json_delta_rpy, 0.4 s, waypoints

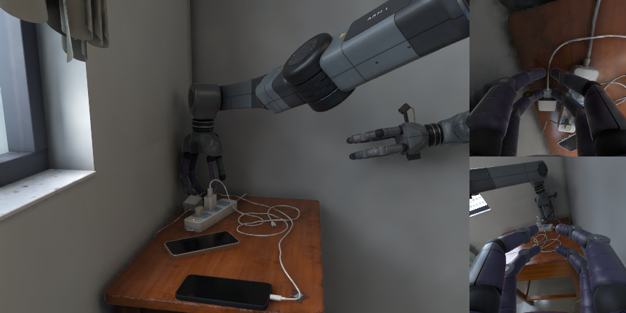R 564 -48 926, 62 76 -18, 71 -65 -27, 29, tips 22 -25 176, 22 24 176, -22 24 176, -22 -24 176. L 827 278 791, 5 1 -100, -84 -54 -5, 7, tips 22 13 176, 22 -13 176, -22 -15 176, -22 15 176. Camera -128 812 1132, 81 -55 -21, -56 -83 0

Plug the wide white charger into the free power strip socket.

{"right": {"position": {"x": 0.1, "y": -0.2, "z": 0.0}, "rotation": {"roll": 0.1, "pitch": -0.3, "yaw": 0.2}, "thumb": {"thumb_x": 0.0, "thumb_y": -0.2, "thumb_z": 0.1}, "index": {"index_x": 0.0, "index_y": 0.0, "index_z": 0.1}, "middle": {"middle_x": 0.0, "middle_y": 0.0, "middle_z": 0.1}, "ring": {"ring_x": 0.0, "ring_y": 0.0, "ring_z": 0.1}}, "left": {"position": {"x": -1.7, "y": 1.4, "z": 8.0}, "rotation": {"roll": 3.2, "pitch": 0.9, "yaw": 0.5}, "thumb": {"thumb_x": 0.0, "thumb_y": 0.2, "thumb_z": 0.1}, "index": {"index_x": 0.0, "index_y": 0.1, "index_z": 0.6}, "middle": {"middle_x": 0.0, "middle_y": 10.1, "middle_z": -4.0}, "ring": {"ring_x": 0.0, "ring_y": -9.0, "ring_z": -3.0}}}
